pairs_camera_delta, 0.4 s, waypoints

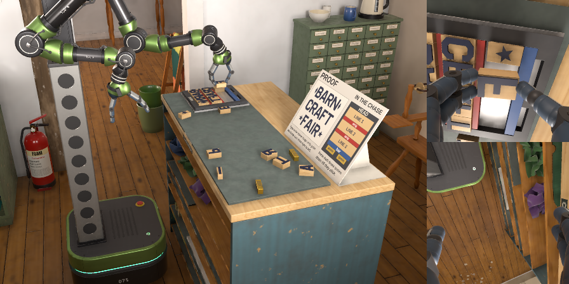R -341 -115 1900, 27 83 49, 95 -32 2, 126, tips 0 -75 146, 12 74 147, -12 74 147. L 35 -296 2263, -6 89 45, 93 -11 35, 45, tips 0 31 145, 12 -31 147, -12 -32 146. Base. Camera 876, -1 -89 -47

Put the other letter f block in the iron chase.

R: position x=+0 y=+0 z=+0 index index_x=+0 index_y=+0 index_z=+0 middle middle_x=+0 middle_y=+0 middle_z=+0 | L: position x=+2 y=+4 z=+2 rotation rx=-0.3 ry=+2.2 rz=+0.8 grip=-15 thumb thumb_x=+0 thumb_y=-10 thumb_z=-1 index index_x=+0 index_y=+11 index_z=-2 middle middle_x=+0 middle_y=+9 middle_z=-2 | base forward=+0 left=+0 turn_left=+0.0
